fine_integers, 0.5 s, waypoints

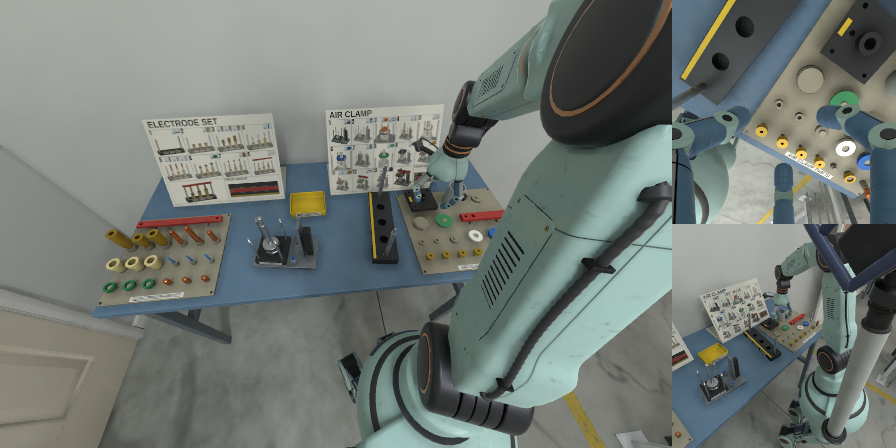R 321 -239 1057, 0 1 -100, -23 -97 -1, 63, tips 0 -40 146, 35 19 147, -34 19 146. Base. Head -24 54. Camera 39 180 1520, 53 -24 -81, -41 -91 0
32146,-23950,105667,-31131,3670,-10,6336,0,-3993,14629,3459,1943,14673,-3434,1940,14639,0,0,0,-4194,9485

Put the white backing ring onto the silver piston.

23215,-39211,100249,-30102,9031,13,6375,0,-3944,14596,3484,1950,14674,-3428,1968,14631,1,1,0,-4192,9485
